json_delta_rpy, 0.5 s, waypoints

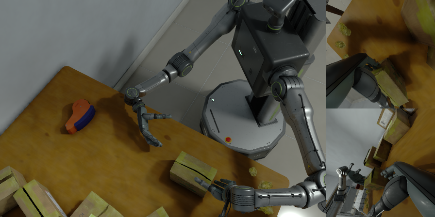R 635 251 862, -80 59 7, 56 79 -25, 114, tips 18 -13 147, 25 124 148, 5 125 149, -15 125 145, -33 123 122. L 533 551 891, 53 -71 -46, 50 -18 85, 114, tips 18 13 147, 25 -124 148, 5 -125 149, -15 -125 145, -33 -123 122. Camera 751 829 2127, -10 -48 -87, -97 25 -3

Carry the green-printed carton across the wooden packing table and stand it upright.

{"right": {"position": {"x": 0.0, "y": -0.2, "z": 0.1}, "thumb": {"thumb_x": -0.1, "thumb_y": 0.0, "thumb_z": 0.0}, "index": {"index_x": 0.1, "index_y": 0.0, "index_z": 0.0}}, "left": {"position": {"x": 41.6, "y": -43.3, "z": 0.0}, "rotation": {"roll": -0.1, "pitch": 0.0, "yaw": -3.3}, "thumb": {"thumb_x": -0.1, "thumb_y": -0.4, "thumb_z": 0.1}, "index": {"index_x": 0.1, "index_y": 0.4, "index_z": 0.1}, "middle": {"middle_x": -0.1, "middle_y": 0.3, "middle_z": 0.1}}}
